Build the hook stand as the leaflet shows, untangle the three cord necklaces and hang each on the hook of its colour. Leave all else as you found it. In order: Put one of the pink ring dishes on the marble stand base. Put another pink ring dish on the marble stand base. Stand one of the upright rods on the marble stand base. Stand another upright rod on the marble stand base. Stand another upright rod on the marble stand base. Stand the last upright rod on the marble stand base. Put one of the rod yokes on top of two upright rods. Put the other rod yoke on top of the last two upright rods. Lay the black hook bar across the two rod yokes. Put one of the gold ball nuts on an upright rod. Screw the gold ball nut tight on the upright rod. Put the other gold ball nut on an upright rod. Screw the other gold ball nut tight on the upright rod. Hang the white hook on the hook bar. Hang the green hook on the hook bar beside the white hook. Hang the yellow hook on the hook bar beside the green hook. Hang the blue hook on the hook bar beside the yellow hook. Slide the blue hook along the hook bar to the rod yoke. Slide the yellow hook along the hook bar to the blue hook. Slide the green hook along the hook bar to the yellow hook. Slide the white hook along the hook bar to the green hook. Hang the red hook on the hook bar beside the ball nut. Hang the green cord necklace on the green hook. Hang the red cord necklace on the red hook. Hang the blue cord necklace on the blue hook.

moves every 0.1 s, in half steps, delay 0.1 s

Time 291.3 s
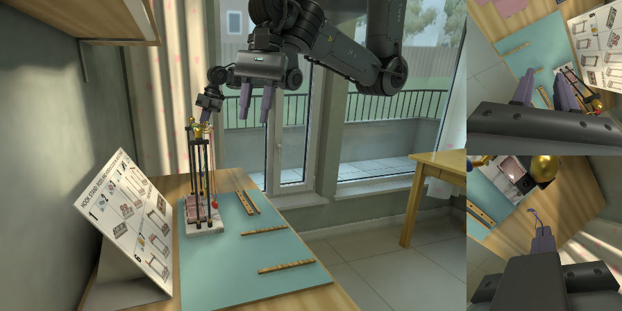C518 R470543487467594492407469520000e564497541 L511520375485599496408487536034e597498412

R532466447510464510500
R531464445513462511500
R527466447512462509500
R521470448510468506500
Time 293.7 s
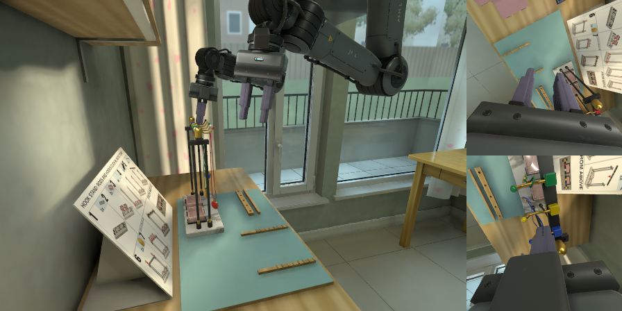C518 R470535462481598495405480476000e543499527 L511520375485599496408487536034e597498412

hold
hold
hold
hold
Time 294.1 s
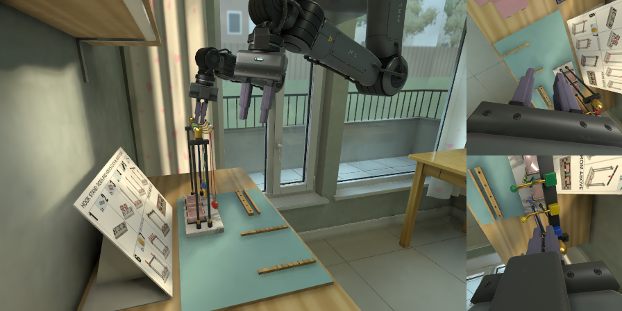C518 R470535462481598495405480476009e543499527 L511520375485599496408487536034e597498412

hold
hold
R501480502
R503462501500500500532
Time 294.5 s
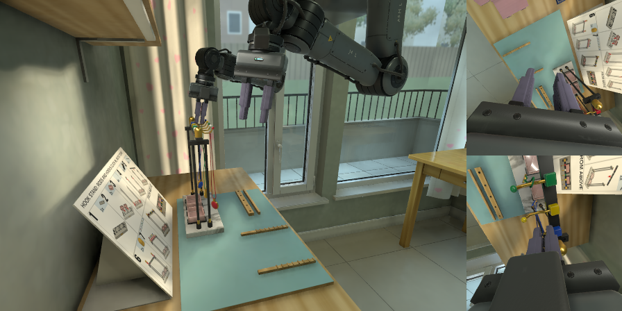C518 R470534462481598495405480476009e543499527 L511520375485599496408487536034e597498412

R508464502
R521476504
R541486511
R557492515
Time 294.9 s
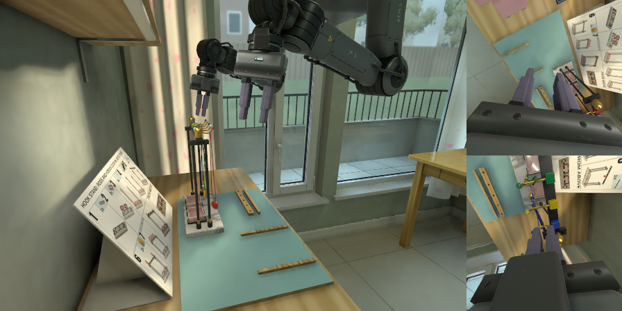C518 R474527463480598495405480476033e544499530 L511520375485599496408487536034e597498412

R577496520
R587496521
R571496519
R549498513
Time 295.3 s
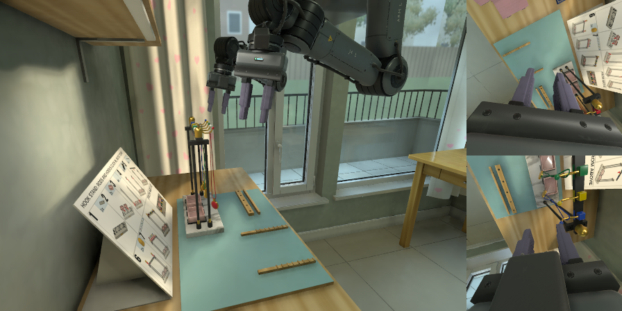C518 R491526468480598495405480476041e551498542 L511520375485599496408487536034e597498412

R524500505
R507500500
hold
R500500500
